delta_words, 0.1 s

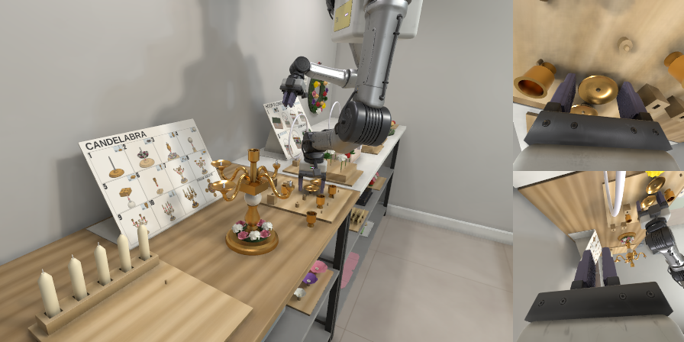R 138 172 1324, -29 82 -49, 85 0 -52, 15. L 212 441 1040, 0 100 0, -97 0 24, 67. Base. Camera 473, 1 34 94, 100 -2 0

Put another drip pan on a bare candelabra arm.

R right 0 L right 0 close 6 B500500500
